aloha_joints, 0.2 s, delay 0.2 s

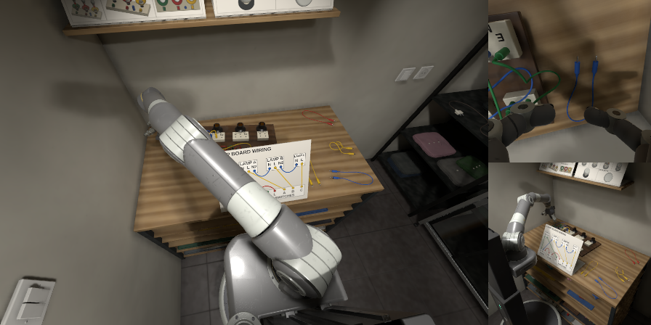R joints -41 69 -22 47 1 60 -63, 769 408 126, 28 3 -96, 28 95 12, 34, tips 0 -30 158, 30 122 160, 0 28 160, -30 125 156. Torso joints 838. Base. Head -9 55. Camera 11 146 876, 56 -9 -82, -16 -99 0
[-0.717, 1.198, -0.392, 0.827, 0.013, 1.055, -1.093, 0.23, 0.000, -0.030, 0.158, 0.030, 0.122, 0.160, 0.000, 0.028, 0.160, -0.030, 0.125, 0.156, 0.838, 0.000, 0.000, 0.000, -0.163, 0.961]

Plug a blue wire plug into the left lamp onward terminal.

[-0.713, 1.305, -0.358, 0.764, 0.031, 0.942, -1.082, 0.23, 0.000, -0.030, 0.158, 0.030, 0.126, 0.155, 0.000, 0.028, 0.160, -0.030, 0.125, 0.157, 0.838, 0.000, 0.000, 0.000, -0.162, 0.961]
